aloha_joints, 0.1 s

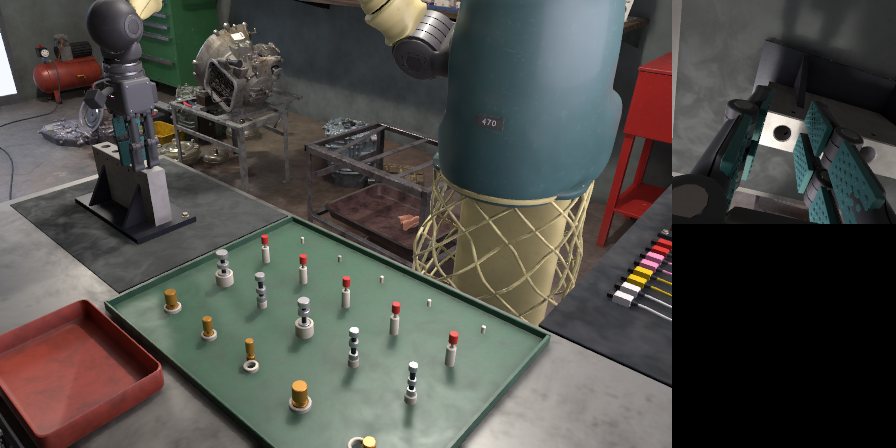R joints 150 33 2 97 -36 -55 16, 730 -481 151, 0 0 -100, -16 -99 0, 30. Torso joints 583. Camera 1323 344 522, -74 -48 -48, -55 84 0
[2.615, 0.576, 0.026, 1.697, -0.633, -0.956, 0.276, 0.27, 0.583]

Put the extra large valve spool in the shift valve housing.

[2.610, 0.551, 0.056, 1.692, -0.619, -0.971, 0.300, 0.27, 0.582]
